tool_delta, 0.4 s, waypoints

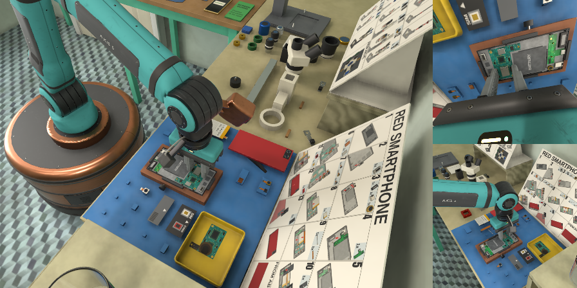R -34 602 380, 0 100 0, -89 0 46, 29. Camera 639, 2 80 61, 100 -2 0

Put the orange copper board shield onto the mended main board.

R500500496500500500492
